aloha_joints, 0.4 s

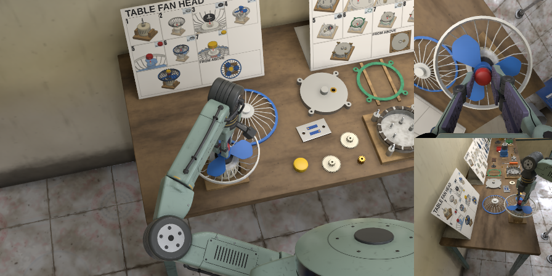R joints -74 108 76 110 -112 -97 -87, 648 114 163, 0 0 -100, -73 68 0, 30. Torso joints 618. Base. Camera -34 299 1488, 47 -9 -88, -22 -97 -2
[-1.285, 1.879, 1.320, 1.921, -1.947, -1.692, -1.520, 0.25, 0.618, 0.000, 0.000, 0.000]

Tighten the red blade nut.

[-1.264, 1.812, 1.279, 1.923, -1.899, -1.753, -0.606, 0.18, 0.618, 0.000, 0.000, 0.000]
